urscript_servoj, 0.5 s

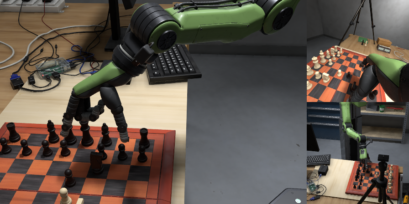R joints 26 16 73 -61 53, 653 -318 896, 26 23 -94, 66 -75 0, 70, tips 15 -11 123, 15 105 124, 7 44 74, -10 40 66. Torso joints 790. Camera 865 125 1291, -52 -64 -56, -77 63 -2
servoj([0.4564, 0.2788, 1.2803, -1.0672, 0.9274])
rq_move(70)
set_thumb([0.015, -0.011, 0.123])
set_index([0.015, 0.105, 0.124])
set_middle([0.007, 0.044, 0.074])
set_ring([-0.010, 0.040, 0.066])
set_torso([0.790])

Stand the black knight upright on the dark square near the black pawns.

servoj([0.4189, 0.2911, 1.4554, -1.2095, 0.9498])
rq_move(65)
set_thumb([0.016, -0.012, 0.123])
set_index([0.016, 0.105, 0.124])
